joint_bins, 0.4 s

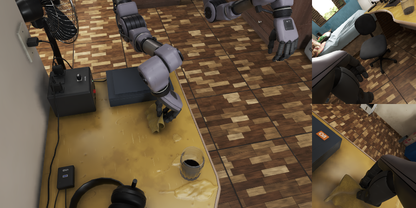R joints 50 2 56 20 -102 -73, 628 -261 49, -7 -31 -95, 22 92 -32, 0, tips 14 35 125, 21 49 125, 5 49 125, -11 46 122, -28 48 109. L joints 39 -3 93 7 -96 -12, 632 224 152, 0 0 -100, -96 28 0, 32, tips 15 -23 125, 23 -70 125, 5 -70 125, -13 -70 121, -33 -70 110. Torso joints 361. Base. Camera 1123 -536 733, -60 30 -74, 45 89 0

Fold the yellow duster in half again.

127 126 123 141 139 130 0 128 128 128 128 128 128 128 128 128 128 128 128 128 128 128 128 128 128 128 128 128 83 128 128 128 128 128 128 128 128 128 128 128 128 128 128 128 128 128 128 128
